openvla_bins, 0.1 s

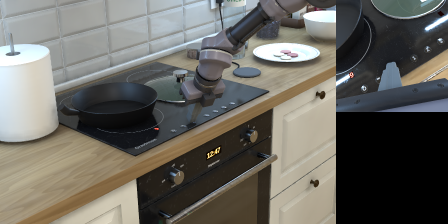R 68 13 1591, -20 61 76, 89 -20 40, 0. Camera 1537, -4 -92 -38

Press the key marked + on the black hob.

128 128 128 128 128 128 1
